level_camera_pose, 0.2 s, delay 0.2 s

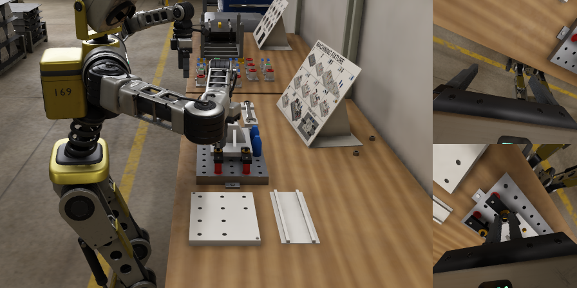R 16 584 1318, 0 100 0, -88 0 48, 16. L -111 508 1791, 0 100 0, 21 0 -98, 110. Base. Camera 690, 1 41 91, 100 -2 0
R504646579500600500412500548016 L472627698500600500521500402110 B500500500

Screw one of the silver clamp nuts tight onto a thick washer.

R504648579500600500412500548000
